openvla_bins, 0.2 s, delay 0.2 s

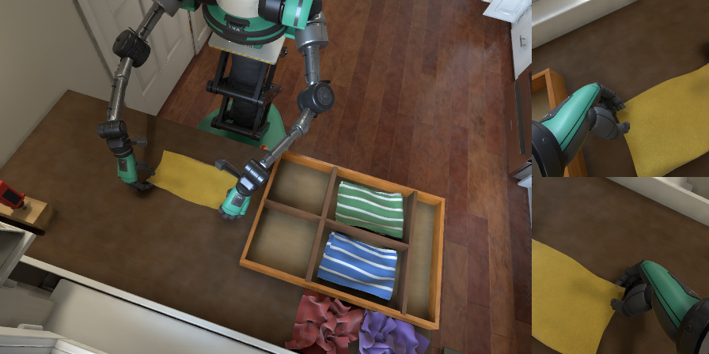R -398 6 1112, 35 23 91, -24 96 -15, 24, tips 15 27 125, 21 67 125, 4 66 125, -12 66 122, -27 69 109. L -134 83 1090, -28 4 96, 38 -91 15, 24, tips 15 -27 125, 21 -66 126, 4 -66 125, -12 -67 121, -28 -69 109. Base. Camera 1764, 7 -47 -88

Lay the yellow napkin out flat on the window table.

127 125 121 122 126 128 64 128 128 128 128 128 128 128 128 128 128 128 128 128 128 128 128 128 120 122 127 128 64 128 128 128 128 128 128 128 128 128 128 128 128 128 128 128 128 128 128
